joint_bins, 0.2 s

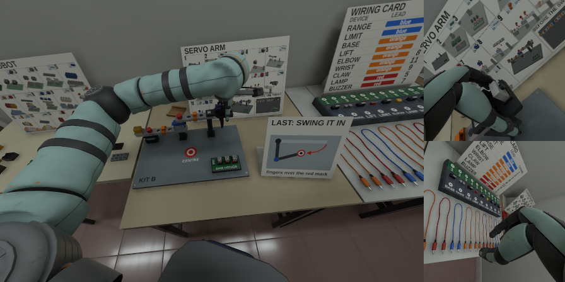R joints 154 97 -117 121 -137 108 -155, 482 -370 1087, -5 -29 -96, 95 -32 5, 12, tips 13 22 105, 13 57 106, 6 36 62. L joints 91 47 -61 103 97 -128 136, 585 116 933, 1 1 -100, -92 -40 -1, 76, tips 13 5 105, 18 -83 105, 3 -84 105. Torso joints 158. Base. Head 17 39. Camera 199 25 1262, 57 23 -79, 29 -96 -7

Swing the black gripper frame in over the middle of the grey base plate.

128 128 128 128 128 128 128 39 128 128 128 128 128 128 128 128 128 126 128 129 128 127 128 128 238 128 128 128 128 129 128 128 128 128 128 128 128 128 128 128
